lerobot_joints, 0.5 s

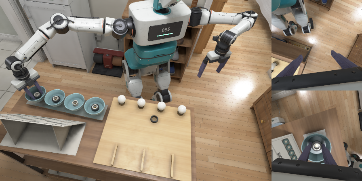R joints 53 108 -87 55 -61 71 87, 130 -794 70, 0 0 -100, -59 81 0, 44. L joints 99 65 -89 129 -81 94 -115, 344 250 162, 0 0 -100, 0 100 0, 128. Torso joints 308. Base. Camera 893 -443 935, -57 22 -79, 32 95 3
{"right_j1.pos": 52.6, "right_j2.pos": 107.6, "right_j3.pos": -86.7, "right_j4.pos": 54.9, "right_j5.pos": -61.3, "right_j6.pos": 70.9, "right_j7.pos": 86.5, "right_grip.pos": 34, "left_j1.pos": 99.0, "left_j2.pos": 64.6, "left_j3.pos": -89.4, "left_j4.pos": 129.2, "left_j5.pos": -81.5, "left_j6.pos": 94.2, "left_j7.pos": -115.0, "left_grip.pos": 100, "t1.pos": 307.6, "forward.pos": 0.0, "left.pos": 0.0, "turn_left.pos": 0.0}

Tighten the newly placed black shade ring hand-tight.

{"right_j1.pos": 52.0, "right_j2.pos": 107.5, "right_j3.pos": -86.2, "right_j4.pos": 54.7, "right_j5.pos": -61.1, "right_j6.pos": 70.9, "right_j7.pos": 90.2, "right_grip.pos": 46, "left_j1.pos": 99.0, "left_j2.pos": 64.6, "left_j3.pos": -89.4, "left_j4.pos": 129.2, "left_j5.pos": -81.5, "left_j6.pos": 94.2, "left_j7.pos": -115.0, "left_grip.pos": 100, "t1.pos": 307.6, "forward.pos": 0.0, "left.pos": 0.0, "turn_left.pos": 0.0}
